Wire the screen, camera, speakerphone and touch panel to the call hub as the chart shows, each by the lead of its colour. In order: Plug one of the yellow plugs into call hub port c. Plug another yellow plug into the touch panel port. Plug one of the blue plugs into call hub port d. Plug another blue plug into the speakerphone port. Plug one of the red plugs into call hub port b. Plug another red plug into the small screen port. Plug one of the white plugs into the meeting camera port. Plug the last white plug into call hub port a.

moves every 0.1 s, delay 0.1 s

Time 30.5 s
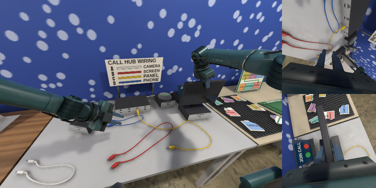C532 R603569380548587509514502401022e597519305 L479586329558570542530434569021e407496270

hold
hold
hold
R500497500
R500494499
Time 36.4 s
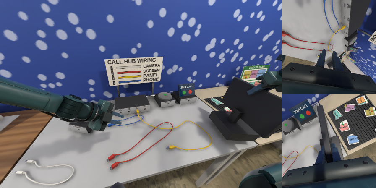C532 R636561344500588548600502497018e632553255 L478586329558570542530434569021e407496269

R499503495
R498500496
R498495497500500501500
hold
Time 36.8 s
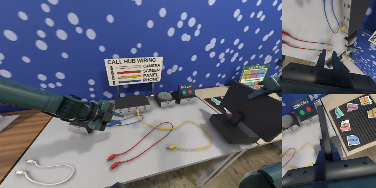C532 R637566343498587549600502502018e632556252 L478586329558570542530434569021e407496269

hold
hold
R498491497
hold
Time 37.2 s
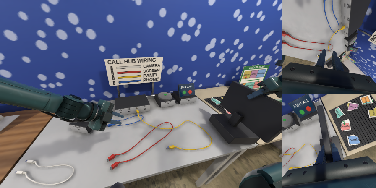C532 R637566343497587548600502502018e632556252 L478586329558570542530434569021e407496269

R498492497
R499492497
R499493497
R499493497
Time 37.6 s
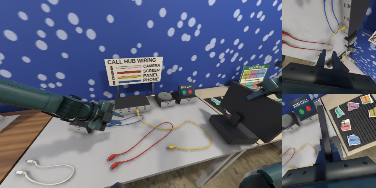C532 R637567343497587548600502502018e632556252 L478586329558570542530434569021e407496269

R498492497
R498492497
hold
R499492497
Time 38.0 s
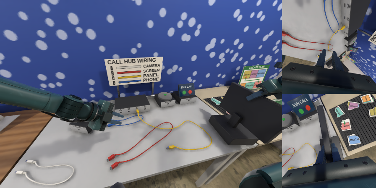C532 R637568343497587548600502502018e632557252 L478586329558570542530434569021e407496269

hold
hold
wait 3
R499492497
R499493497
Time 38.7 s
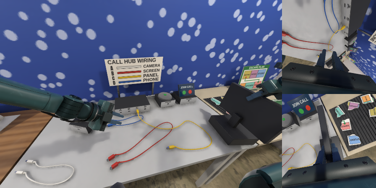C532 R638568343497587549600502502018e632557252 L479586329558570542530434569021e407496269

R499494498
R499495498
hold
R499496498
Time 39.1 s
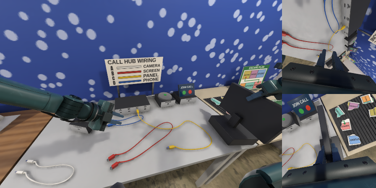C532 R638568343497587549600502502018e632557251 L479586329558570542530434569021e407496269

hold
hold
hold
hold
hold
R499492498
hold
hold
hold
R499491497
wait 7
R499498498500500500528
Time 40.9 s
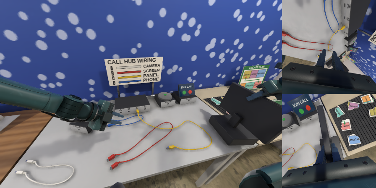C532 R638568343497587549600502502018e632557251 L479586329558570542530434569021e407496269

hold
hold
R501505499
hold
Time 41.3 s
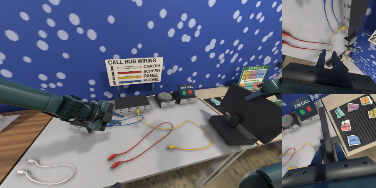C532 R638567343497587550600502503041e633557252 L479586329558570542530434569021e407496270

hold
hold
hold
hold
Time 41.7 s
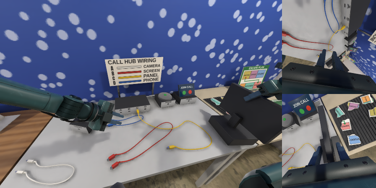C532 R638568343497587549600502503046e633557251 L479586329558570542530434569021e407496269

hold
R500501501
R501503502
R501503502
hold
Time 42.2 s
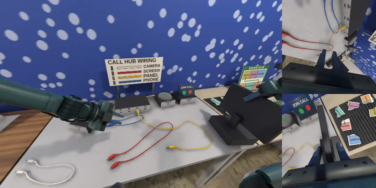C532 R638569343497587549600502502046e633557251 L479586329558570542530434569021e407496269

hold
R500494496
R501486492
R502474486
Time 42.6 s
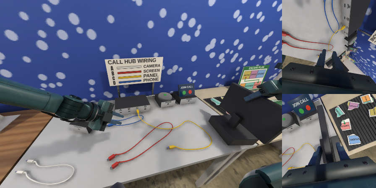C532 R638567342497587549600502502046e633557251 L479586329558570542530434569021e407496269

R502466482
R501466481
R500471483
R501479487
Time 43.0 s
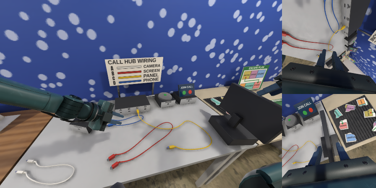C532 R639554335497587549600502502046e633556252 L479586329558570542530434569021e407496269

R501487492
R501494496
hold
hold
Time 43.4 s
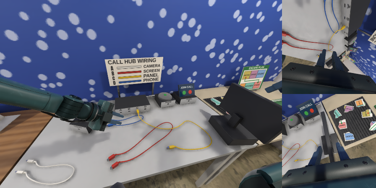C532 R639549332497587549600502502046e633555253 L479586329558570542530434569021e407496269

hold
R499500500500499500500
R496500502
R490500505501497501500
R482501509502495502500
R474502512502493502500e501495498
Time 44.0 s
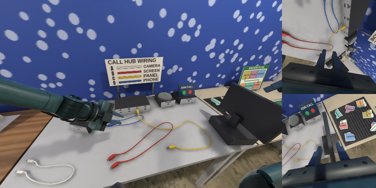C532 R637549333495587549600503505046e633554253 L479586329558570542530434569021e407496269

R466504513502492504500
R458506513503490506500e501492497
R452507512503489508500
R446510510501488510500e501490499
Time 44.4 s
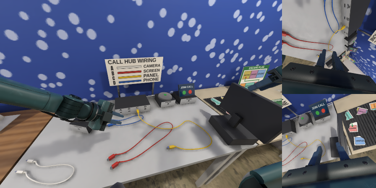C532 R623551338485585551598508516046e633552252 L479586329558570542530434569021e407496269

R442512507499489512500
R440513503498489514500e501489499 Le500500499
R440513499497490516500
R442514495496491516500e501492502
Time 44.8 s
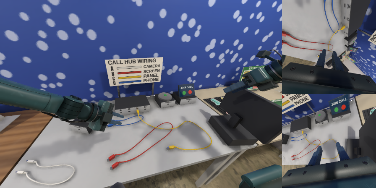C532 R600556342464581547592523532046e634548252 L479586329558570542530434569021e407496270

R447512493495493516500
R453511491494495515500e500493502 Le500501500
R459509491493496513500
R467507491494497511500
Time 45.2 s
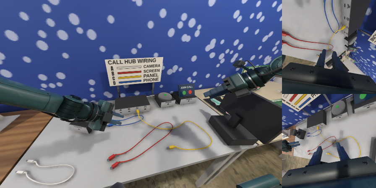C532 R577561339442573536581545538046e634545253 L479586329558570542530434569021e407496269

R476504493495498509500
R486503495497499506500
R493502497e500496499 Le500500500
hold
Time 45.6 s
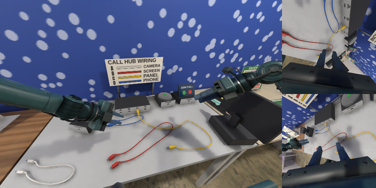C532 R566564336432567529573558537046e634544254 L479586329558570542530434569021e407496269

hold
hold
hold
hold
L502501502
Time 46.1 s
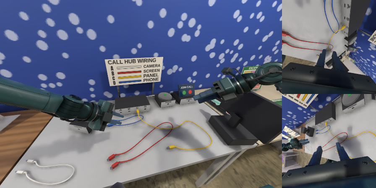C532 R566564336432567529572558537046e634543254 L479586329558570542530434569021e407496269

L507502508501498501500
L514504516502496501500
L523505522502494501500
L532507526502491500500e519519526
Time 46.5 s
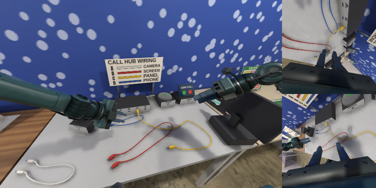C532 R566564336432567529573558537046e634543254 L483587333556570545528433569021e410497272

L542509527502489500500e521527531
L550511524500487499500e526533534
L557511519497485497500e531538533
L561513510493484496500e534545531
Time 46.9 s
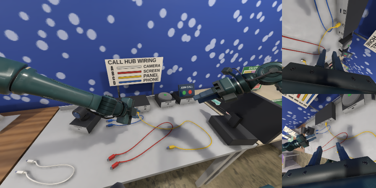C532 R566564336432567529573558537046e634543254 L502591344548569554516433572021e420507285

L562515500489482496500e536550527
L557517489485482497500e538552522
L548521480481482499500e537552516
L536523472479485502500e534548510
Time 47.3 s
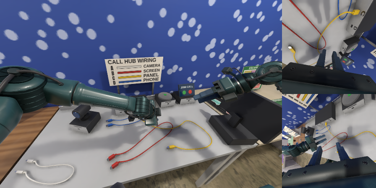C532 R566564336432567529573558537046e634543254 L526597343537577551493447585021e435526296

R500500500 L526524466477488505500e531544505
Re500502501 L518522463476492507500e528539500
L513518462477495507500e524533498
L509513465480498506500e519526497
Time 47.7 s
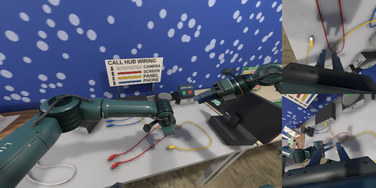C532 R566564336432567529573558537046e634543254 L537608329524593527482477596021e449546299

L506508470483499505500e515520496
L504505478487500503500
L503503487493500502500
L501502495
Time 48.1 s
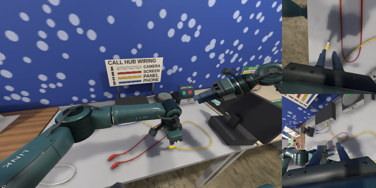C532 R566565336432567529573558537046e634543254 L539611318518598506481498598021e456555297

L500500499499500500500
hold
L500500500500500500500
L500501500
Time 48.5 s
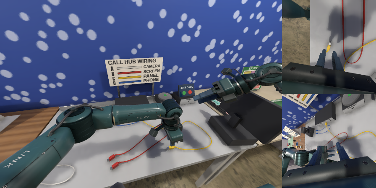C532 R566565336432567529573558537046e634543254 L539611317517598504481499598021e456555297

L500504500
L499508500
L499514500500501500500
L499517500
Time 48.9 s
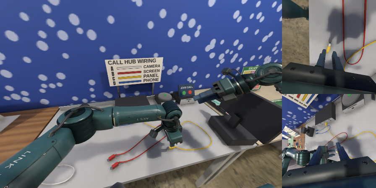C532 R566564336432567529573558537046e634543254 L539614317517598505482499598021e456556297

L499518500500501500500
L499518500
L500516500
L500514500
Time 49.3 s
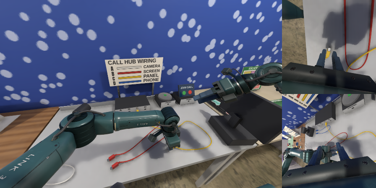C532 R566564336432567529573558537046e634543254 L539621317517598504483499598021e456560296

L500510499
L500506500
L500503500
hold
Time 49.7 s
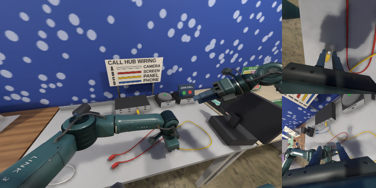C532 R566564336432567529573558537046e634543254 L539625317517598504483499598021e457562296

hold
hold
L500500500500500500479
hold
hold
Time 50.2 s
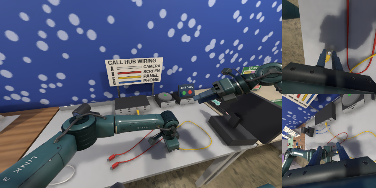C532 R566564336432567529573558537046e634543254 L539625317517598504483499598015e457562296

hold
hold
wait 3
R497501499500500500478 L500489500
R493503498 L499478501501501500500
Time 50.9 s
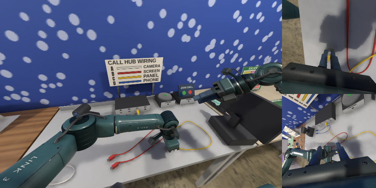C532 R566564336432567529573558537045e634543254 L539625317517598504483499598011e457562296

R488506498 L497471505504505498500e491489504
R485508497 L495472509506509496500
R484508497 L493477512509512495500
R484508497 L493484513510513495500
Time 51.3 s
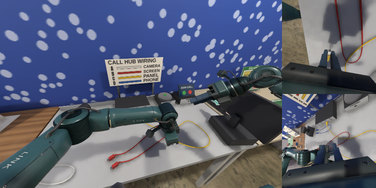C532 R560567335432567529573558537024e634543255 L537613319521597509491493599011e453557297

R483508497 L493488513510513495500
R483507496 L492490514510513495500
R484507496 L492491513511514495500
R485508497 L492492513511514495500
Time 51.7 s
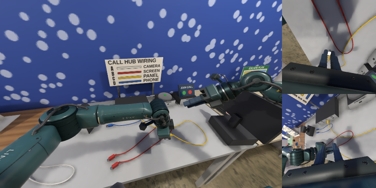C532 R553570333432567529573558537024e633543257 L534608325531593519510477597011e445555298

R485508498 L493493513510514495500
R484508498 L493493513510513494500
R485509499 L493494512510513494500
R485510499 L493494511511513494500
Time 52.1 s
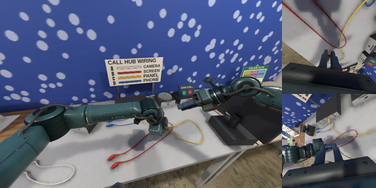C532 R547574332432567529573558537024e633543260 L531605330543587525526461589011e436555298

R486511500 L493493512511514495500
R486511501 L492492512510514495500
R486511502 L492492512510513495500
R485510502 L493491512510513494500
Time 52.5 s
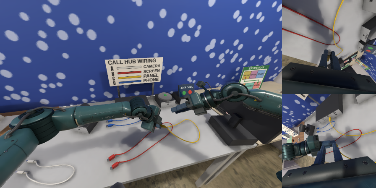C532 R541578333432567529573558537024e632544265 L528602335555579528539446575011e428556296

R485511503 L493491511511514494500
R486511504 L493492511511514495500
R488512505 L492493511510513495500
R489512506 L492493512510513494500
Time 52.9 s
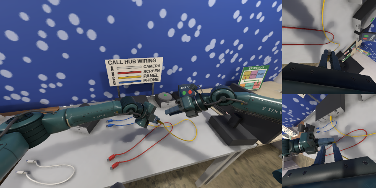C532 R535583334432567529572558537024e630545271 L525598339566570528548432556011e421558294

R488512506 L492493512511514494500
R488511506 L492493511511514495500
R490510504 L493493509509512496500
R492509503 L494494508508510496500
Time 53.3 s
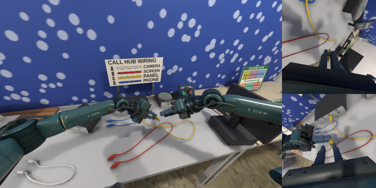C532 R530588337432567529572558537024e627546276 L521596344576560523551422536011e417562291

R494506502 L496496506506507497500
R495504502 L497498503504505498500
L499498501
hold
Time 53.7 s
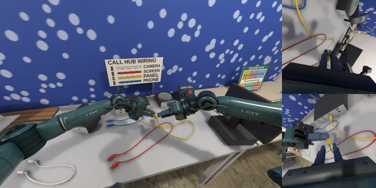C532 R527590338432567529572558537024e626547280 L519594346581555520550417525011e416566290

R500500500
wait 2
R498502501
R495505502
R492508504
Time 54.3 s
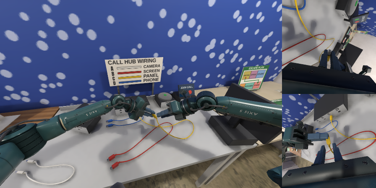C532 R527591338432567529573558537024e625548280 L519594346581555520550417525011e416566290

R490510506
R490510506
R491509504
R494506502
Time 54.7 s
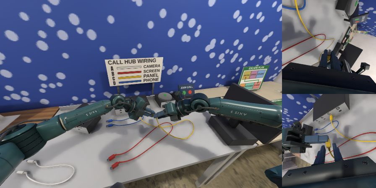C532 R523595340432567529572558537024e623549285 L519594346581555520550417525011e416566290

R496504502
hold
hold
hold
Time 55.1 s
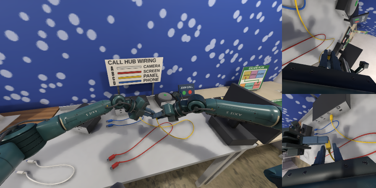C532 R521596341432567529573558537024e621550287 L519594346581555520550417525011e416566290

R500500500500500500476
hold
hold
hold
hold
